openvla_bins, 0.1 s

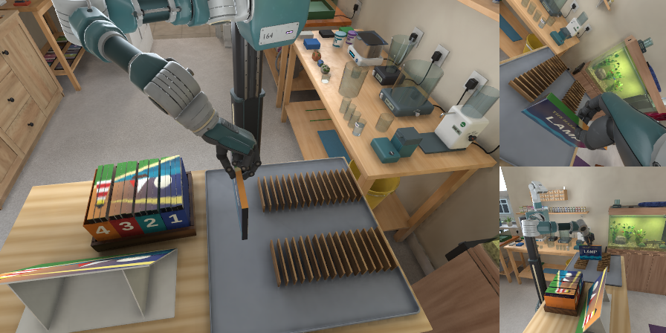R -26 13 577, 2 83 55, 99 -11 12, 9, tips 15 36 124, 23 59 125, 6 60 125, -10 43 56, -22 41 51. Base. Camera 757, 1 -65 -76

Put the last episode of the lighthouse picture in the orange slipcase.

105 125 130 127 127 127 0 128 128 128 128 128 128 128 128 128 128 128 128 128 128 128 128 128 128
